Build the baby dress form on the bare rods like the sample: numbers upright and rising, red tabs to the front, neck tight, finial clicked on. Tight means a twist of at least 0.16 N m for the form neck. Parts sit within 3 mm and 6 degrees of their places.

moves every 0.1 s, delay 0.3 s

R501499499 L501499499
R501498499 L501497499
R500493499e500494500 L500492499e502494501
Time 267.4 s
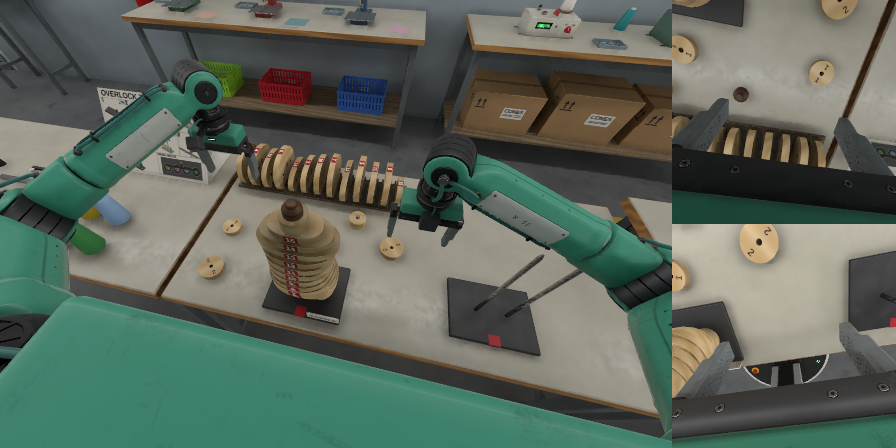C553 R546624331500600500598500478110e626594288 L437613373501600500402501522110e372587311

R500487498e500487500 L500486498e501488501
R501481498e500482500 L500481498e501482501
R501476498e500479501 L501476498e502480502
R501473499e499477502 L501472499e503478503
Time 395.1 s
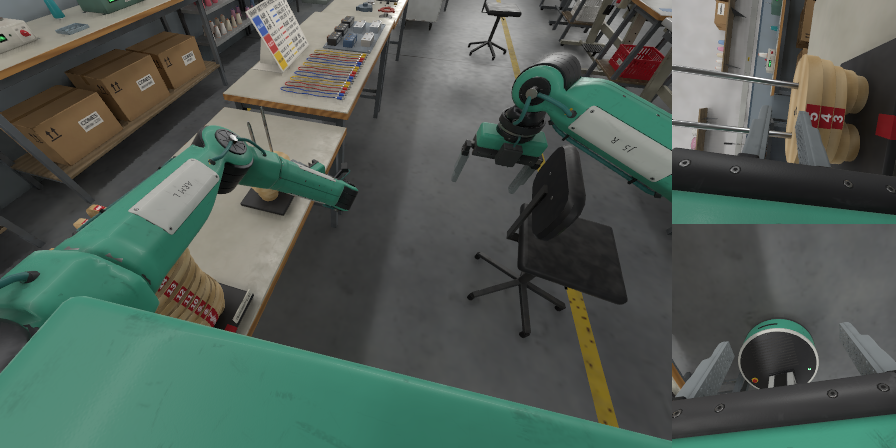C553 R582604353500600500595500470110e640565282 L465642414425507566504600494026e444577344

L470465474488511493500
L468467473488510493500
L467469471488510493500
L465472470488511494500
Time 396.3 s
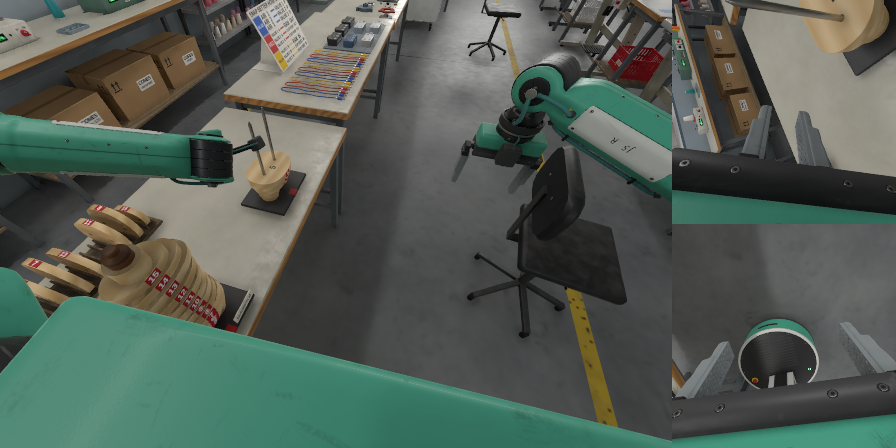C553 R582604354500600500595500470110e641565282 L425607381468559574514580442026e361545305

L457508468490508500500
L457513469490507501500e488527437
L456517469490507502500e494525442
L457518470490506502500e498521448
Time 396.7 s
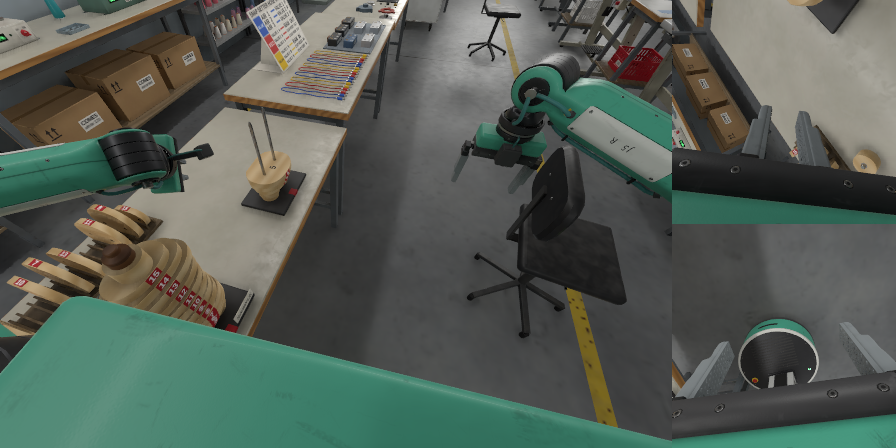C553 R582604354500600500595500470110e641565282 L407606367479572567507569428026e345556273

L457518470490506502500e501517451
L457517470491506501500
L457517468491506500500
L457515467491506499500e507506460
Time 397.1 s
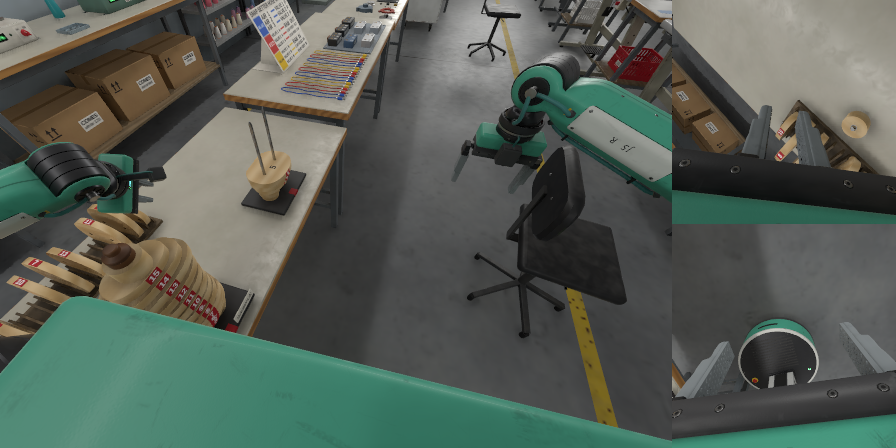C553 R582604354500600500595500470110e641565283 L388613355484580557498558418026e342567247

L457513467491506498500e508506464
L458512466490505497500e508504470
L458512466490505496500e507500474
L458511465491505495500e507499477
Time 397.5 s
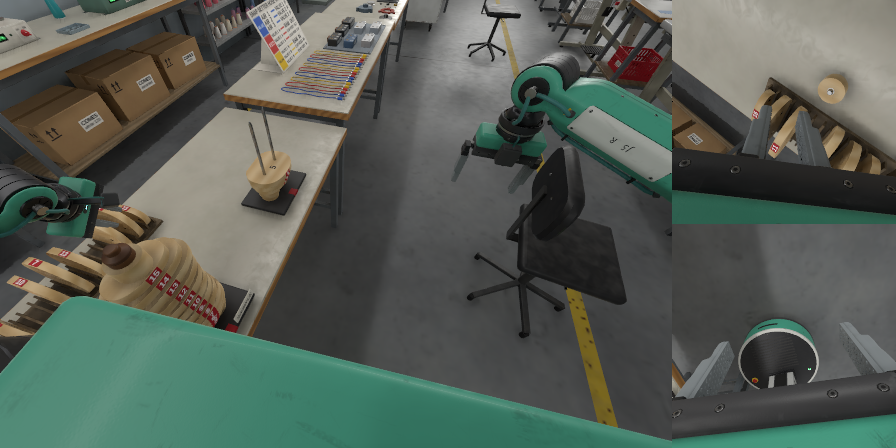C553 R582604354500600500595500470110e641565283 L370620342489587548490547412026e345571227

L459509465491505495500e506499481
L459507464490505495500e504497487
L458507464490505494500e502494492
L459506464490505494500e501495495
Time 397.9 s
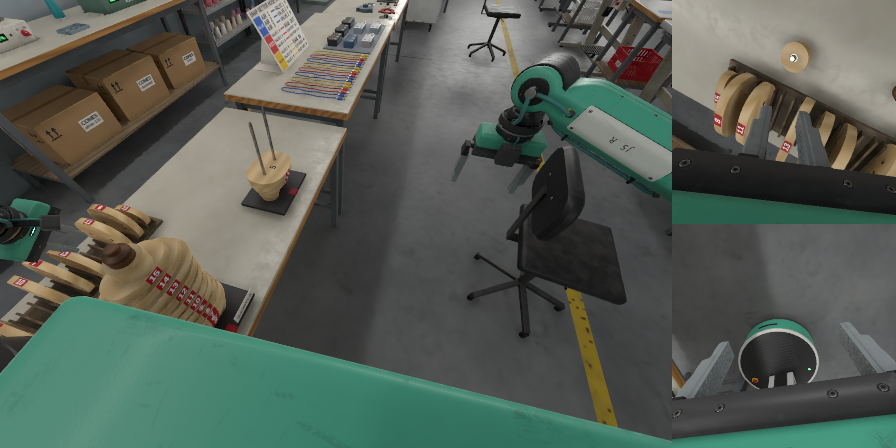C553 R582604354500600500595500470110e641565283 L352626328498593536486535407026e348572215

L459505463490505493500e500495498
L459504463490505493500e498495503
L459503462490504492500e496495508
L460502462490504492500e495494511
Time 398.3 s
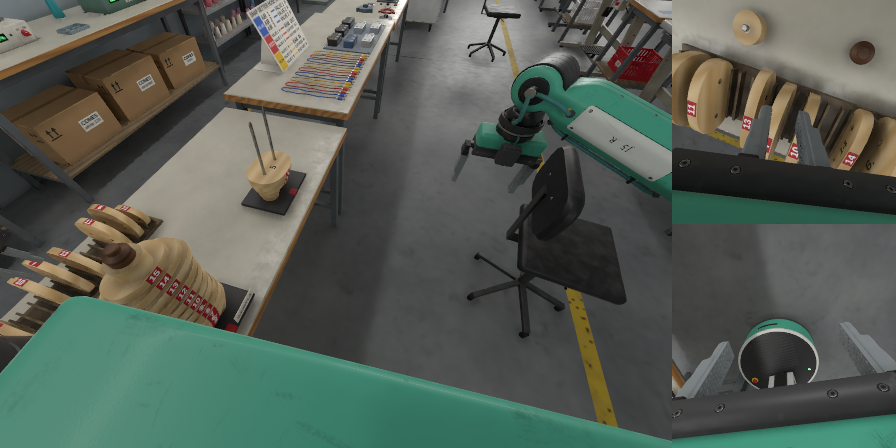C553 R582604354500600500595500470110e641565283 L334629313508597522481523405026e350571210

L461501462490504492500e493490515
L463500464490504492500e493491518
L468500469491504493500e493492520
L473499474492503494500e494494520
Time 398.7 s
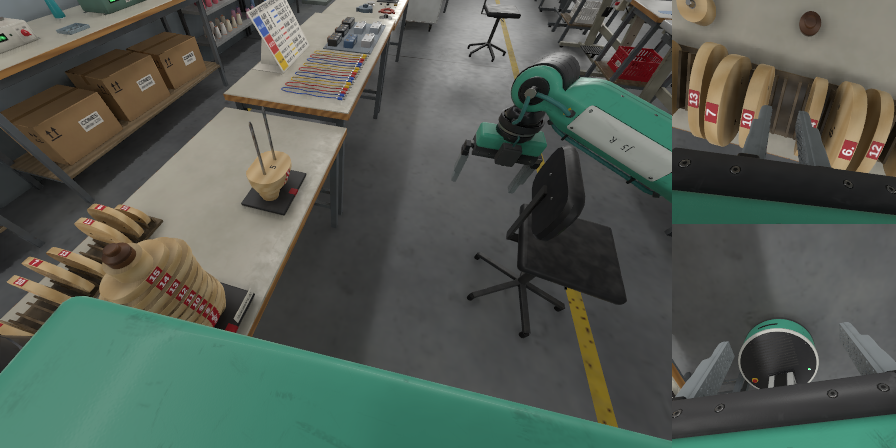C553 R582604354500600500595500470110e641565283 L316631298521597507477512404026e349569212

L481499481494502496500
L488498487496501498500
hold
hold
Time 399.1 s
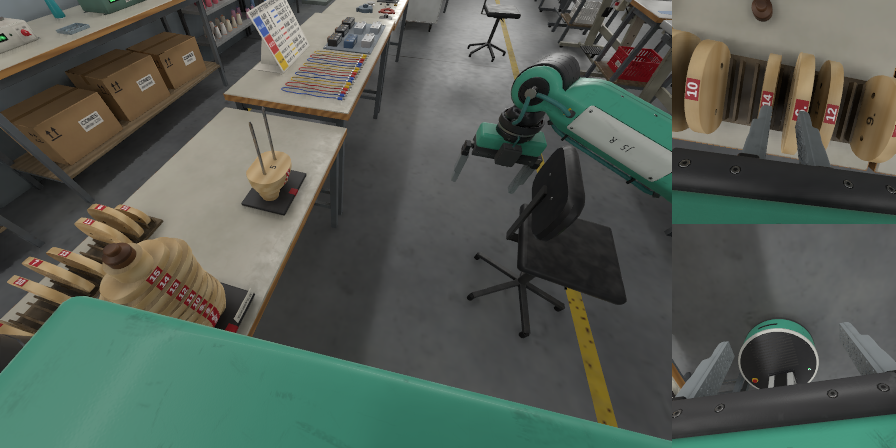C553 R582604354500600500595500470110e641565283 L302632285532594494472503404026e346566219

hold
L500499499500500500500
hold
hold
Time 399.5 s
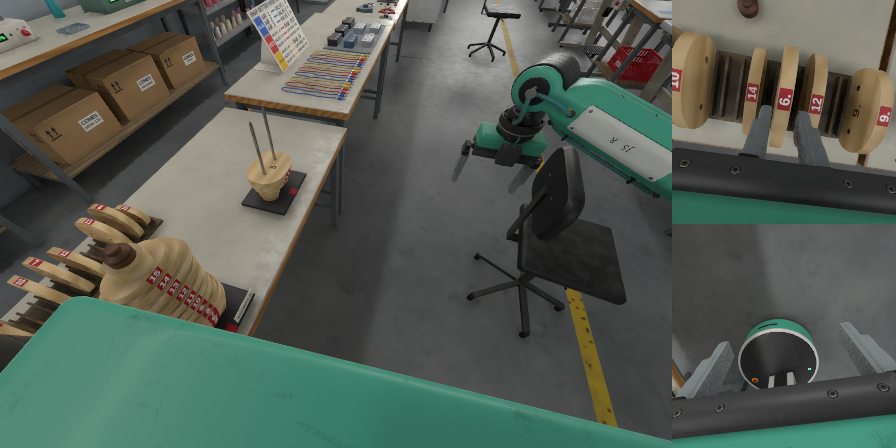C553 R583604354500600500595500470110e641565283 L299631282534593490471501404026e346565222

hold
hold
L502499498
L503500498
hold
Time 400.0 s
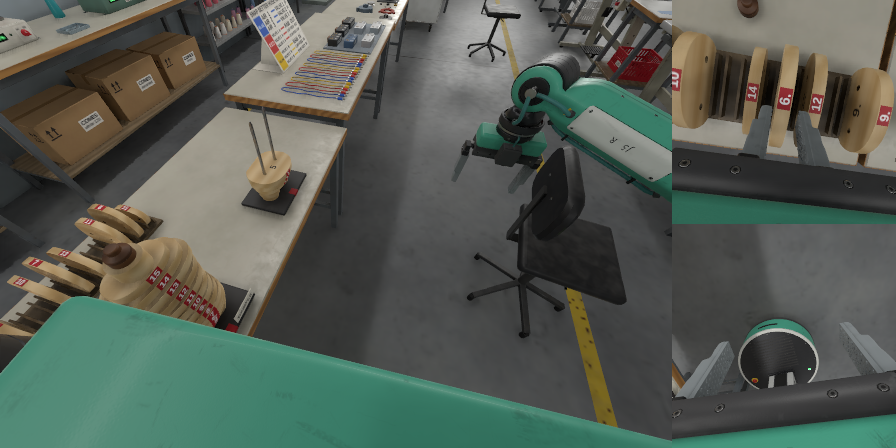C553 R582604354500600500595500470110e641565283 L299632282535593490471500404026e345565222

L501499499
hold
L500499499500500500507
L502505498
L504512498
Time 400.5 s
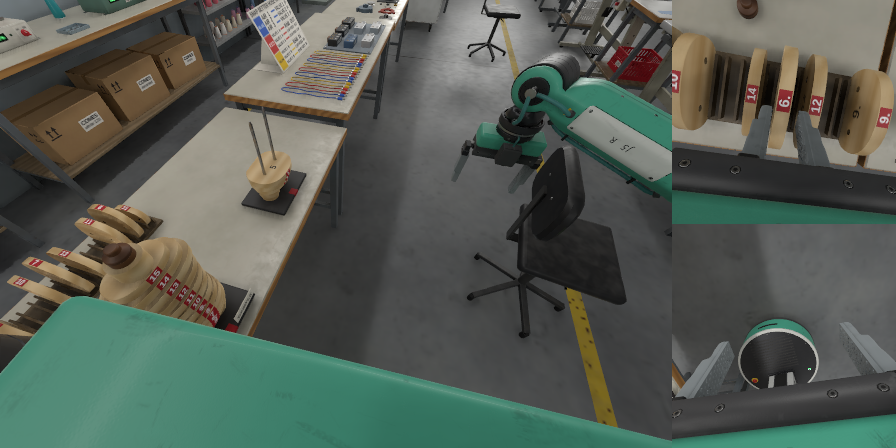C553 R582604354500600500595500470110e641565283 L299632282534593490471500404026e346565222

L506518497
L508522497
L509523497e503509496
L509522497e502510498
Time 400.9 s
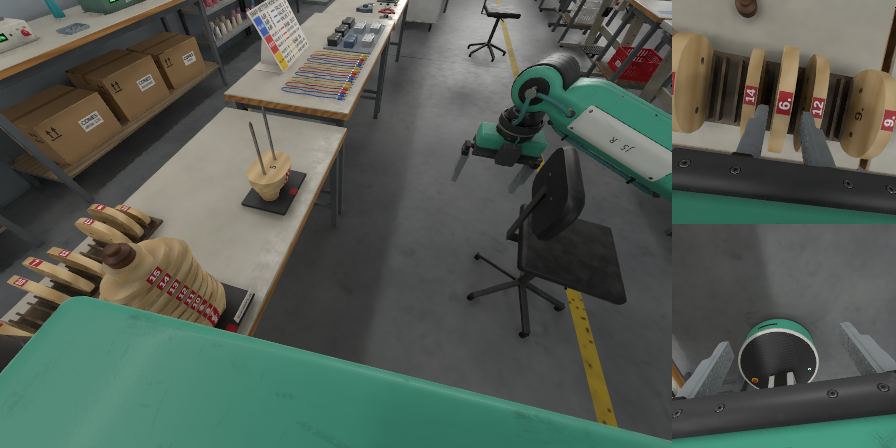C553 R582604354500600500595500470110e641565283 L300636281535593490471500404033e346566222

L508518497e501507499
L506513497e501505499
L504507497
hold
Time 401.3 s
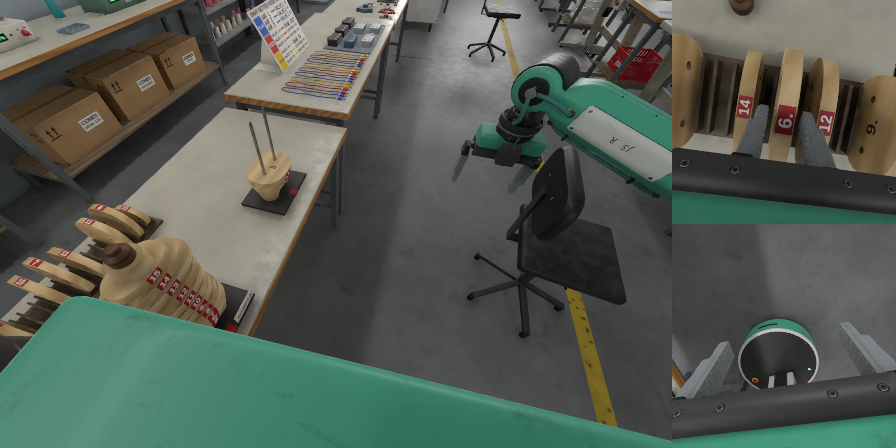C553 R582604354500600500595500470110e641566283 L303646281535593490471500404033e346569220

hold
hold
L501498499500500500467
hold
hold
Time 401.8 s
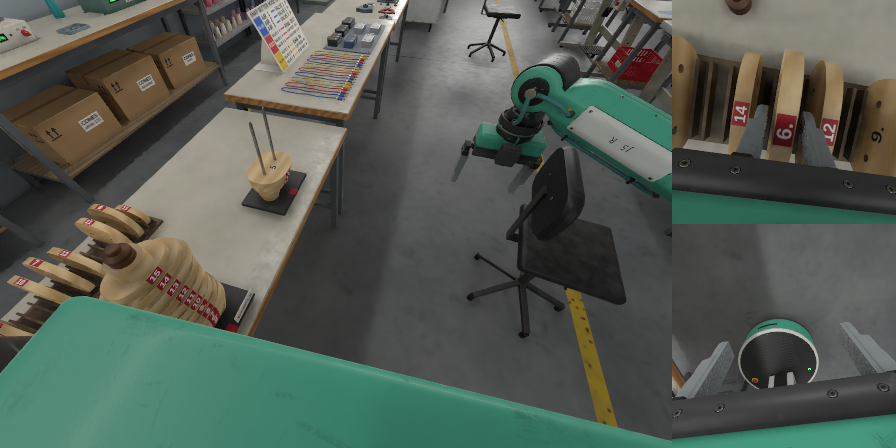C553 R582604354500600500595500470110e641565283 L304649280535593490471500404033e347570220

L500499499
L499495500
L496486501
L493476502
L491468502
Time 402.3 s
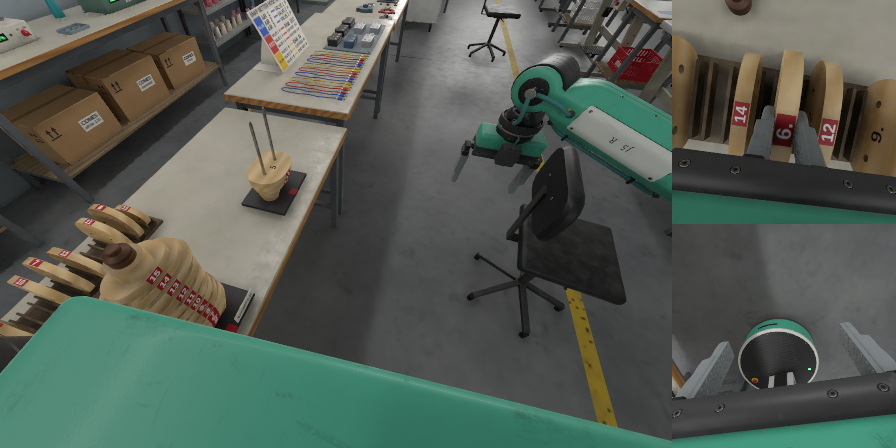C553 R582604354500600500595500470110e641565283 L305648280535593490471500404020e347570220

L494463502501500501500e499491499
L503460503502499502500e502494490
L515460502503498502500
L528461501504497503500
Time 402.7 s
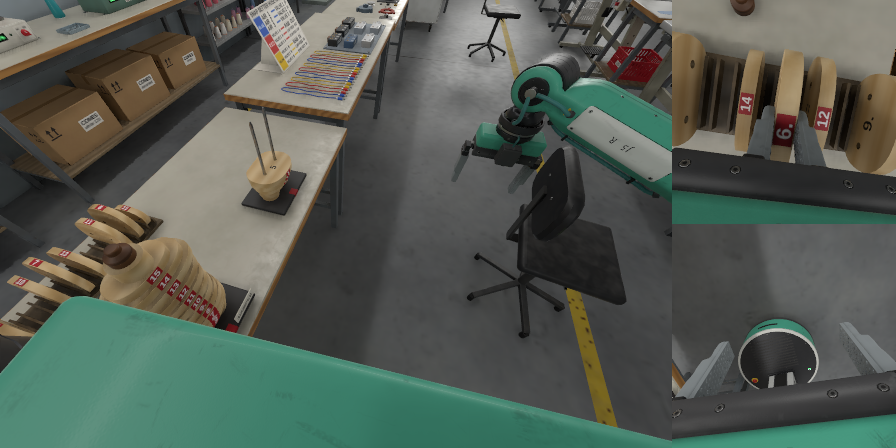C553 R583604354500600500595500470110e641565283 L302640281535593490471500404020e346567221

L538464501505496504500
L544465501506495504500e516501463
L547466502507495503500e517504465
L547467504507495503500e515505472
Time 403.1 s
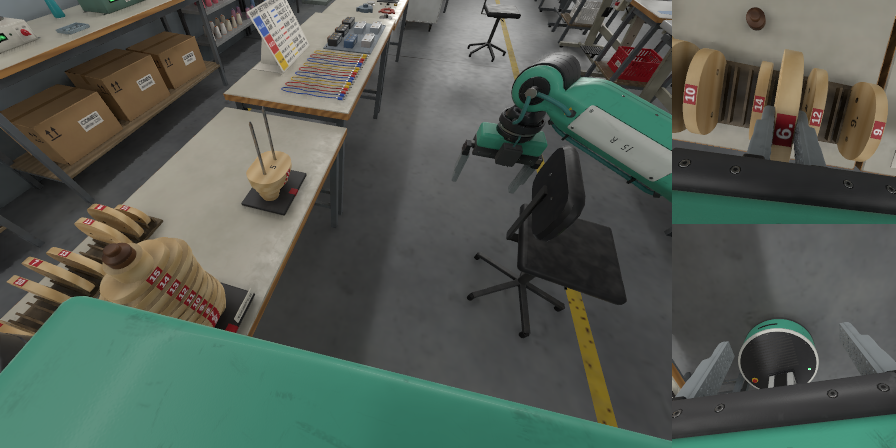C553 R583604354500600500595500470110e642565283 L307624282531595495474503404020e349564212

L548467507507495504500
L547468509507495504500
L548469511508494504500
L547470514508494504500e507505489
